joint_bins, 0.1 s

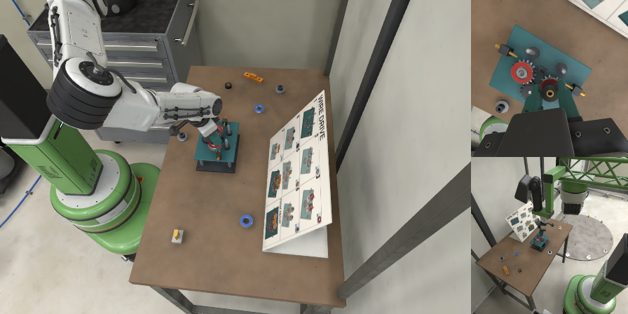R joints 71 97 -135 124 -122 36 -151, 621 -88 128, 21 16 -97, 61 -79 0, 28. Torso joints 606. Base. Camera 781 -702 935, -9 55 -83, 100 7 -6

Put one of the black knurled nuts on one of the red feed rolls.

128 127 128 127 128 128 128 0 128 128 128 128
